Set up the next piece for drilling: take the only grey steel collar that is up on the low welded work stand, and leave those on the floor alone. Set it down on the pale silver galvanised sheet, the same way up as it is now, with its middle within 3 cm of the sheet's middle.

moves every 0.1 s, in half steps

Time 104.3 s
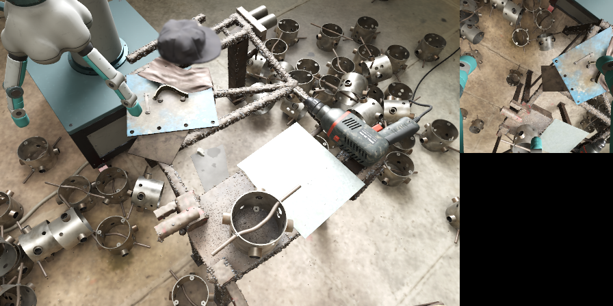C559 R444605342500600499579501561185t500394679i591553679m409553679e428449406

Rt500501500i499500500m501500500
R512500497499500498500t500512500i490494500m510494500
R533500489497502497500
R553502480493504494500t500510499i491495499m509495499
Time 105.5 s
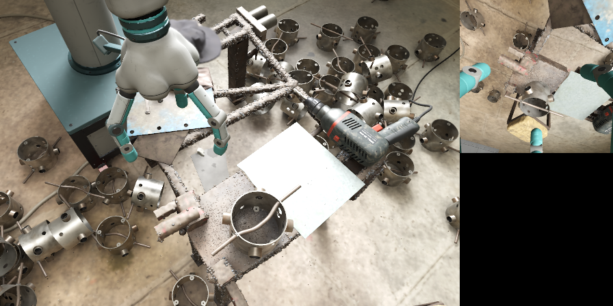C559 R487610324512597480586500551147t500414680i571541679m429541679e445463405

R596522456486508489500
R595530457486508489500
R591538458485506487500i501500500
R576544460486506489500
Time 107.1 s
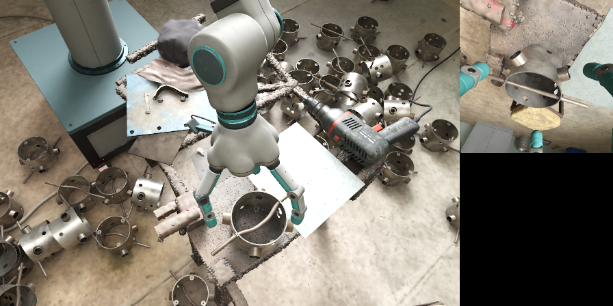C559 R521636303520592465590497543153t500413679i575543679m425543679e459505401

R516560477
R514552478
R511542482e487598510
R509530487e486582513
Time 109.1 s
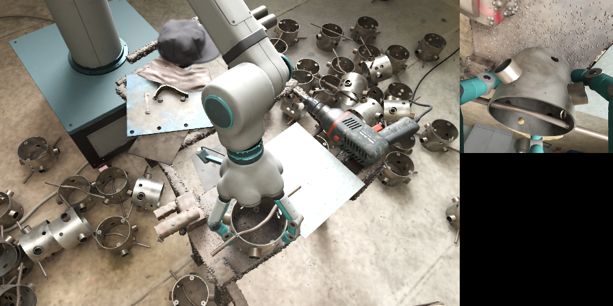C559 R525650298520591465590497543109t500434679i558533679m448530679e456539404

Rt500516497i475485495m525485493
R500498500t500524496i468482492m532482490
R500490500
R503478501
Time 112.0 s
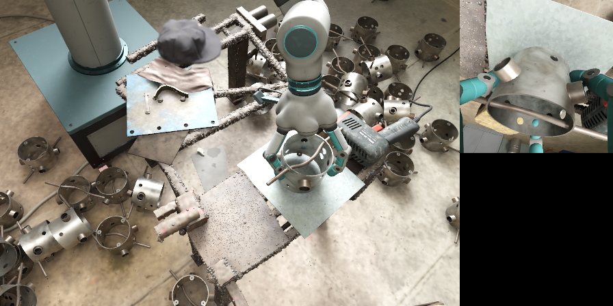C559 R552648332518592466590498543104t500435678i555532679m450528678e471524418

R500506500
R500506500
R500506500
R500510500
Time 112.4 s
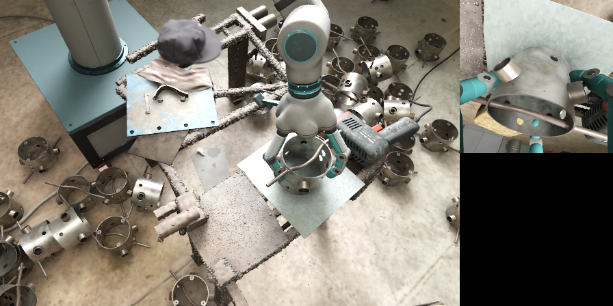C559 R552649332518592466590498543104t500435678i555532679m450528678e471527418

R500496500
hold
R498498501
hold
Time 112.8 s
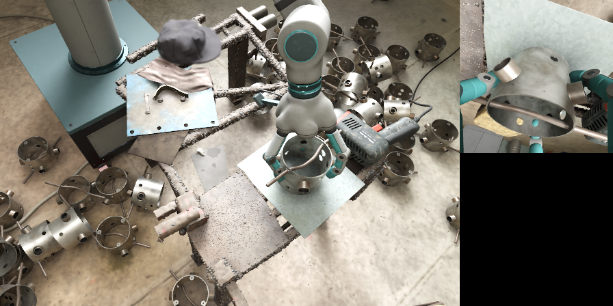C559 R552649332518592466590498543104t500435678i555532678m450527678e471527418

hold
hold
R500500500t500518498i477488496m522487494
Rt500506500i492496500m508495499
Rt500499500i501500500m499500500
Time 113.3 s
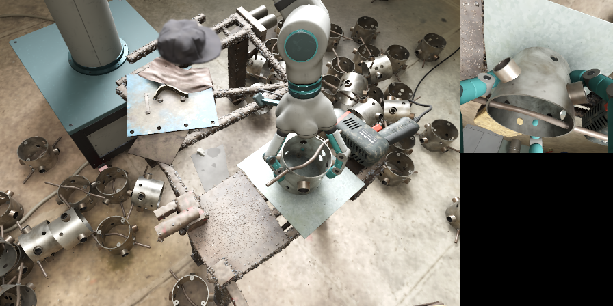C559 R552649332518592466590498543105t500435679i556532679m449528679e471527418

Rt500497500i502501500m497501500
Rt500495500i504502500m496502500
Rt500484500i514508500m481512500
Rt500480500i520511500m477515500
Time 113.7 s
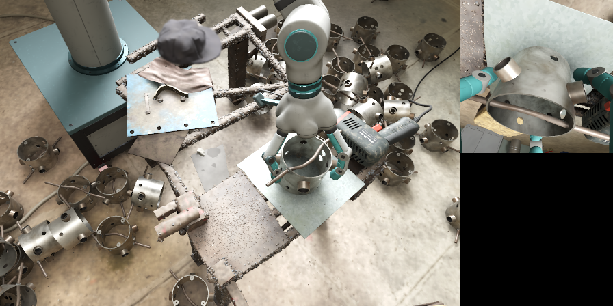C559 R552649332518592466590498543132t500422679i566538679m437536680e471526418

Rt500487500i514508500m483511500
Ri505503499
hold
hold
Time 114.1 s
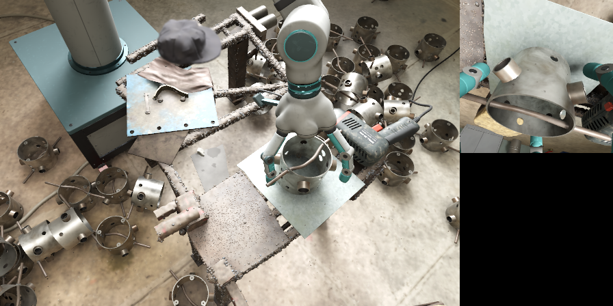C559 R552649332518592466590498543153t500414679i575543679m425543679e471526418

hold
R500496500
R495484504
R492468510
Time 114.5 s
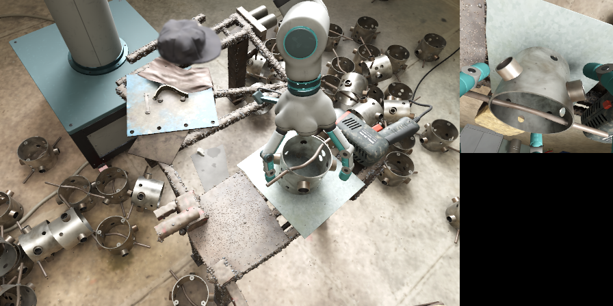C559 R552647333519592466590498543153t500414679i575543678m425543679e471524418

R490450518
R490436522e507402501
R488424523e505392502
R485418525
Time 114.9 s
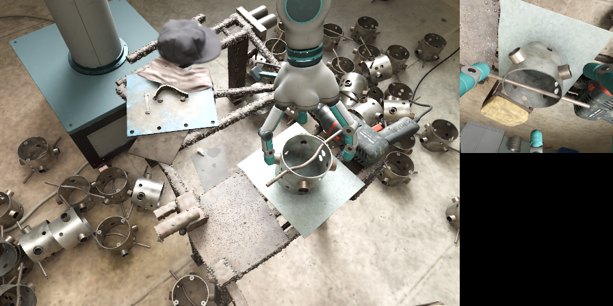C559 R549632337519592466590498543153t500414679i575543678m425543679e473503418

R484422523
R488430521
R490446516
R494458511
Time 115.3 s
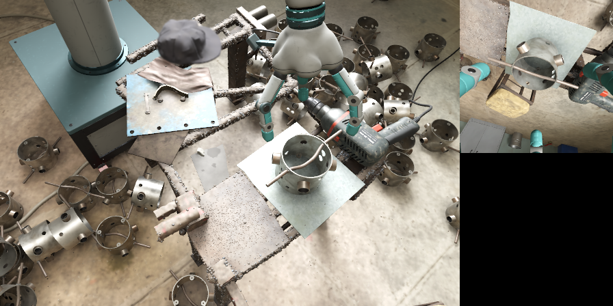C559 R547619341519592466590498543153t500414679i575543678m425543679e470485421

R496478506
hold
hold
hold
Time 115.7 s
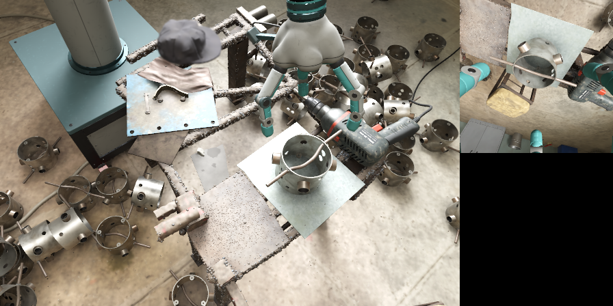C559 R547617342518592466590498543153t500414679i575543678m425543679e470483421

hold
hold
hold
hold
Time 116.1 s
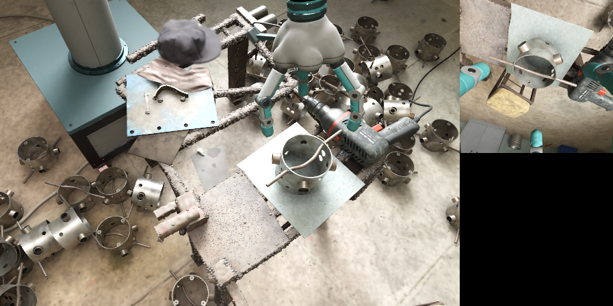C559 R547617342518592466590498543153t500414679i575543678m425543679e470483421

hold
hold
hold
hold
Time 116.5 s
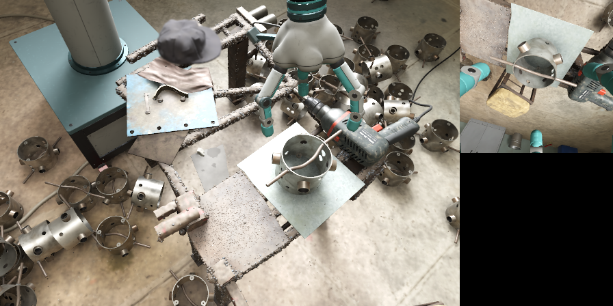C559 R547617342518592466590498543153t500414679i575543678m425543679e470483421

done
